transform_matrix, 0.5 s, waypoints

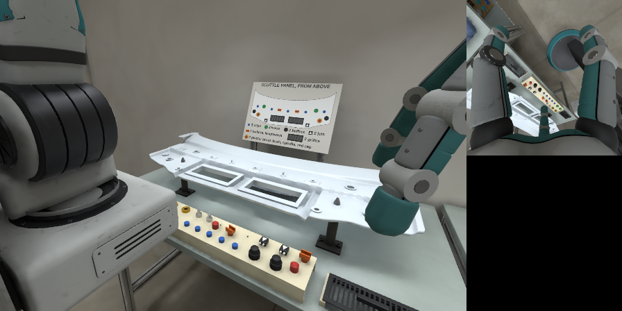R 110 -446 424, -1 0 -100, 1 100 0, 158, tips 0 -90 147, 85 -28 147, 53 73 147, -53 73 147, -85 -28 147. Base. Camera -66 -357 485, 80 50 -33, 53 -85 1
matrix: -1.000 0.005 -0.009 0.110 0.005 1.000 0.000 -0.446 0.009 0.000 -1.000 0.424; gripper: 0.158; thumb: 0.000 -0.090 0.147; index: 0.085 -0.028 0.147; middle: 0.053 0.073 0.147; ring: -0.053 0.073 0.147; little: -0.085 -0.028 0.147
base: 0.000 0.000 0.000

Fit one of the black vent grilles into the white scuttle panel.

matrix: -1.000 0.005 -0.009 0.159 0.005 1.000 -0.001 -0.379 0.009 -0.001 -1.000 0.413; gripper: 0.139; thumb: 0.000 -0.076 0.147; index: 0.072 -0.023 0.147; middle: 0.045 0.062 0.147; ring: -0.045 0.062 0.147; little: -0.072 -0.023 0.147
